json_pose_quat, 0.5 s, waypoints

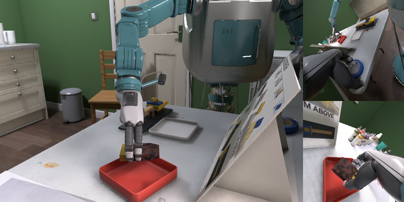R 663 -430 816, 0 1 -100, 100 -5 0, 51, tips 16 12 124, 21 78 125, 4 78 125. L 322 140 878, 0 0 -100, -45 89 0, 56, tips 15 -11 124, 21 -82 125, 4 -82 125. Base. Camera 1181 -417 1098, -95 5 -30, 6 100 -2
{"right": {"position": [0.663, -0.430, 0.816], "rotation": [0.002, -0.725, -0.689, -0.003], "gripper": 0.051, "thumb": [0.016, 0.012, 0.124], "index": [0.021, 0.078, 0.125], "middle": [0.004, 0.078, 0.125]}, "left": {"position": [0.322, 0.140, 0.878], "rotation": [0.001, -0.234, 0.972, 0.000], "gripper": 0.056, "thumb": [0.015, -0.011, 0.124], "index": [0.021, -0.082, 0.125], "middle": [0.004, -0.082, 0.125]}, "base": [0.000, 0.000, 0.000]}

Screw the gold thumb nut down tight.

{"right": {"position": [0.665, -0.434, 0.800], "rotation": [-0.001, -0.742, -0.670, -0.001], "gripper": 0.036, "thumb": [0.017, 0.032, 0.121], "index": [0.021, 0.067, 0.124], "middle": [0.004, 0.070, 0.123]}}
